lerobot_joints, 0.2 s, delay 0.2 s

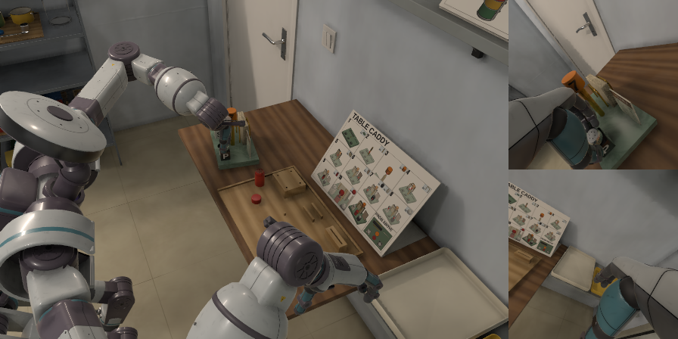R joints 112 75 -38 105 79 -95 24, 675 -497 337, 0 0 -100, 100 0 0, 119, tips 21 -14 152, 30 130 154, 6 130 155. L joints 142 63 -106 125 67 -110 130, 636 360 89, 0 0 -100, -30 -95 0, 35, tips 21 -31 153, 34 -85 155, 9 -86 155. Torso joints 285. Camera 386 -908 1122, 21 71 -67, 96 -28 0
{"right_j1.pos": 112.2, "right_j2.pos": 75.0, "right_j3.pos": -38.5, "right_j4.pos": 105.5, "right_j5.pos": 79.3, "right_j6.pos": -94.8, "right_j7.pos": 24.5, "right_grip.pos": 100, "right_thumb_x.pos": 21.4, "right_thumb_y.pos": -13.6, "right_thumb_z.pos": 151.9, "right_index_x.pos": 29.9, "right_index_y.pos": 129.6, "right_index_z.pos": 153.6, "right_middle_x.pos": 5.8, "right_middle_y.pos": 130.3, "right_middle_z.pos": 154.5, "left_j1.pos": 142.0, "left_j2.pos": 63.1, "left_j3.pos": -106.2, "left_j4.pos": 125.5, "left_j5.pos": 67.5, "left_j6.pos": -109.8, "left_j7.pos": 130.2, "left_grip.pos": 29, "left_thumb_x.pos": 21.2, "left_thumb_y.pos": -30.5, "left_thumb_z.pos": 152.8, "left_index_x.pos": 33.9, "left_index_y.pos": -85.4, "left_index_z.pos": 154.6, "left_middle_x.pos": 9.4, "left_middle_y.pos": -85.9, "left_middle_z.pos": 154.8, "t1.pos": 285.0}

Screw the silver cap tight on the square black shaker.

{"right_j1.pos": 112.2, "right_j2.pos": 75.0, "right_j3.pos": -38.5, "right_j4.pos": 105.4, "right_j5.pos": 79.3, "right_j6.pos": -94.8, "right_j7.pos": 24.5, "right_grip.pos": 100, "right_thumb_x.pos": 21.3, "right_thumb_y.pos": -13.4, "right_thumb_z.pos": 152.0, "right_index_x.pos": 30.0, "right_index_y.pos": 129.5, "right_index_z.pos": 153.6, "right_middle_x.pos": 5.7, "right_middle_y.pos": 130.2, "right_middle_z.pos": 154.5, "left_j1.pos": 142.0, "left_j2.pos": 63.3, "left_j3.pos": -106.2, "left_j4.pos": 125.6, "left_j5.pos": 67.1, "left_j6.pos": -109.5, "left_j7.pos": 129.3, "left_grip.pos": 21, "left_thumb_x.pos": 21.2, "left_thumb_y.pos": -35.2, "left_thumb_z.pos": 153.5, "left_index_x.pos": 33.9, "left_index_y.pos": -80.0, "left_index_z.pos": 154.6, "left_middle_x.pos": 9.4, "left_middle_y.pos": -79.5, "left_middle_z.pos": 154.8, "t1.pos": 285.0}
